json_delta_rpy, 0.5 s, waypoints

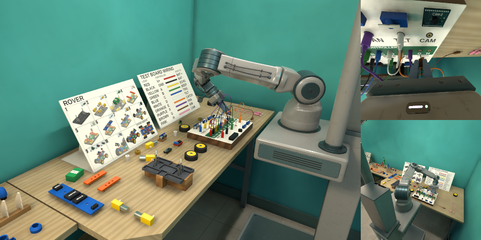R 432 -173 82, -68 -11 -72, 15 -99 1, 10. Base. Camera -73 1168 609, 47 -80 -38, -85 -52 2

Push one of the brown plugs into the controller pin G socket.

{"arm": {"position": {"x": -0.4, "y": -1.0, "z": -0.2}, "grip": 0.00}, "base": {"forward": -0.1, "left": 0.1, "turn_left": 0.0}}
